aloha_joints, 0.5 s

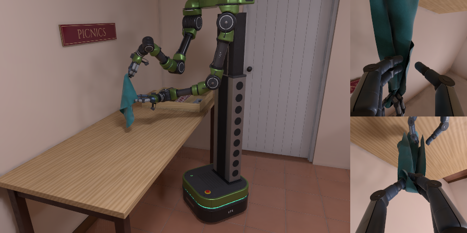R joints -30 32 96 -58 -112 -83, 650 -37 407, 50 -4 -87, -4 100 -6, 0, tips 0 -9 146, 12 4 148, -12 9 146. L joints -37 6 73 -98 -69 16, 635 9 248, 98 -17 6, 17 99 0, 24, tips 0 22 145, 12 -20 147, -12 -20 147. Torso joints 788. Base. Camera 1088 1643 726, -38 -86 -34, -91 42 -3
[-0.651, 0.100, 1.267, -1.710, -1.200, 0.279, 0.19, 0.000, 0.022, 0.145, 0.012, -0.020, 0.147, -0.012, -0.020, 0.147, -0.526, 0.563, 1.683, -1.007, -1.956, -1.452, 0.00, 0.000, -0.009, 0.146, 0.012, 0.004, 0.148, -0.012, 0.009, 0.146, 0.788, 0.000, 0.000, 0.000]

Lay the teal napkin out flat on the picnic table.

[-0.651, 0.100, 1.268, -1.710, -1.200, 0.279, 0.06, 0.000, 0.012, 0.145, 0.012, -0.011, 0.147, -0.012, -0.011, 0.147, -0.526, 0.563, 1.683, -1.007, -1.956, -1.452, 0.00, 0.000, 0.005, 0.138, 0.012, -0.010, 0.141, -0.012, -0.001, 0.142, 0.788, 0.000, 0.000, 0.000]
